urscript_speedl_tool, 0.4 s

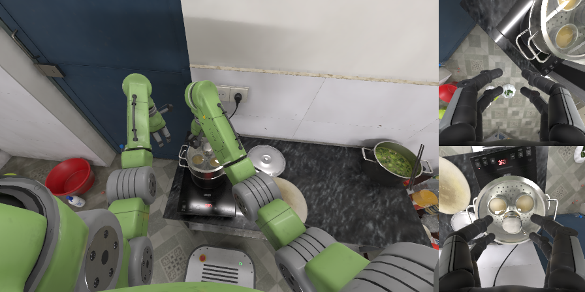R -51 597 409, -1 100 2, -98 -1 21, 63, tips 18 -39 147, 18 40 147, -18 40 147, -18 -40 147. L -242 616 451, 5 100 -5, 63 -8 -78, 31, tips 18 24 147, 18 -24 147, -18 -23 146, -18 24 147. Base. Camera 1682, 0 83 56, 100 0 0

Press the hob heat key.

speedl(in_tool([0.022, -0.090, 0.006, 0.01, 0.04, -0.14]), a=5) # right
rq_move(127) # right
set_thumb([0.000, 0.000, 0.000]) # right
set_index([0.000, 0.000, 0.000]) # right
set_middle([0.000, 0.000, 0.000]) # right
set_ring([0.000, 0.000, 0.000]) # right
speedl(in_tool([0.001, -0.002, 0.008, 0.00, 0.00, 0.00]), a=5) # left
rq_move(191) # left
set_thumb([0.000, 0.000, 0.000]) # left
set_index([0.000, 0.000, 0.000]) # left
set_middle([0.000, 0.000, 0.000]) # left
set_ring([0.000, 0.000, 0.000]) # left
set_base([0.000, 0.000, 0.000])
